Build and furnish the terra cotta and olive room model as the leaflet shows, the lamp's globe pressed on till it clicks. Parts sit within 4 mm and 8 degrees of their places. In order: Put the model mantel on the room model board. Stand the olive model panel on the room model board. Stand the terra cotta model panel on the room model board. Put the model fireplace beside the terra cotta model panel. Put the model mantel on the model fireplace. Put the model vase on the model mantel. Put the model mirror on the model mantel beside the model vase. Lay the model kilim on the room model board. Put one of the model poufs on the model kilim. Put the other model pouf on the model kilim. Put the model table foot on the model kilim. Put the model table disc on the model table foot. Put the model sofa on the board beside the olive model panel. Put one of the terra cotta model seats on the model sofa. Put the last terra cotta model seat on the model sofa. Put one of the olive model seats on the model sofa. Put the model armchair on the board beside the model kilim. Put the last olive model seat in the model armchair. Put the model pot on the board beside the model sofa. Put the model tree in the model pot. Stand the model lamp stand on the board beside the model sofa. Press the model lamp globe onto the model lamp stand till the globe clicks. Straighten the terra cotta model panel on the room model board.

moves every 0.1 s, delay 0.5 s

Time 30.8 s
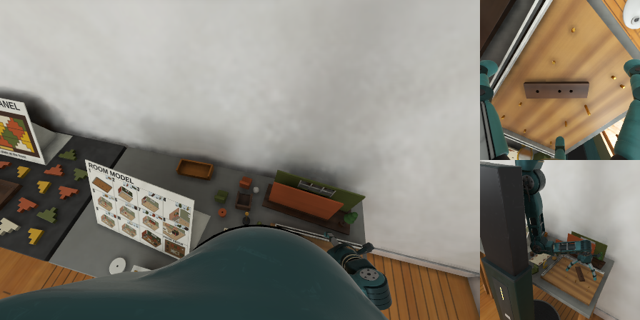C556 R577695273503600498493498400148t500402643i588551642m413550642e509649247

R496482515500500495500t500507501i491495501m510494501
R496482515500501496500t500507500i490494500m510494500
R497483515500501496500t500505500i489494500m510494500
R497483515501501496500t500507500i490494500m510494500
R497483515501501496500t500509500i489494500m510494500
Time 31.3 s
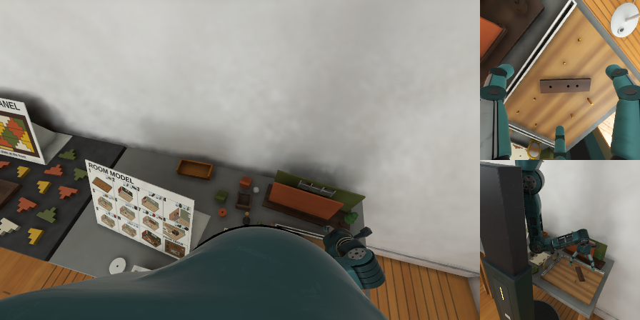C556 R575685280512599494492495400148t500415652i572542652m428541652e507649247

R497482516502501496500t500510500i489494500m510494500
R498483516502501497500t500509500i489494500m510494500
R498484516502502497500t500509500i489494500m510494500
R499484516502502497500t500509500i489494500m510494500
R499485517502502497500t500510500i490494500m510494500
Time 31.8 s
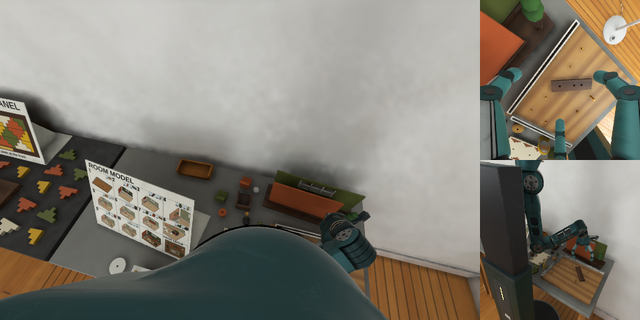C556 R573676288520598494490496401119t500426653i556533652m444532653e508649248

R499486518502502498500t500510500i490494500m510494500
R498486518503502498500t500510500i490494500m511494500
R498487518503502498500t500511500i490494500m511494500
R499488519502502499500t500512500i490494500m511494500
R500488520502502499500t500512500i490494500m511494500
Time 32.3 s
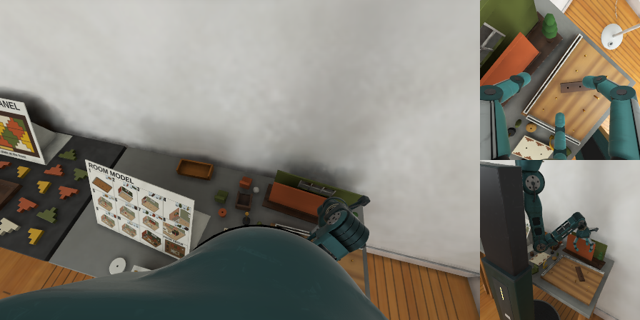C556 R573666297526597497487500401085t500441653i540523652m459524653e511648251

R500489520503502499500t500512500i494497500m505497500
R500489520503503500500t500512500i495497500m505497500
R501489520502503500500t500512500i497498500
R501490521502503500500t500504499m502499499
R501491521502503501500t500504498i493496497m507496497
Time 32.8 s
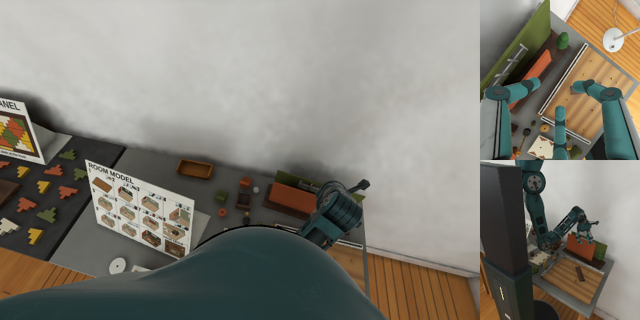C556 R572659307529596500483505402050t500458653i526515653m475515653e515647257

R500492521501504502500t500503500i499500500m501499500
R500493522501504502500
R500494523500504502500t500503501
R501496523499505502500t500501499i499499499m501499499
R501500523498505503500t500502500i501500500m499500500
